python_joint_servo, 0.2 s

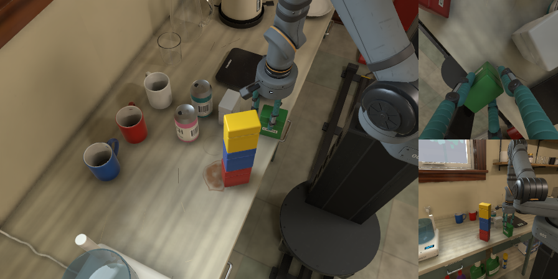R joints 50 66 44 133 2 3 55, 43 -364 74, 0 0 -100, 10 -100 0, 55. Torso joints 880. Camera 625 -263 885, -46 -23 -85, -42 91 -2
arm.servo_j([0.871, 1.153, 0.765, 2.330, 0.042, 0.049, 0.954])
arm.gripper.move(0.055)
torso.move(0.880)

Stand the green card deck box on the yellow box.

arm.servo_j([0.869, 1.155, 0.761, 2.330, 0.041, 0.054, 0.952])
arm.gripper.move(0.051)
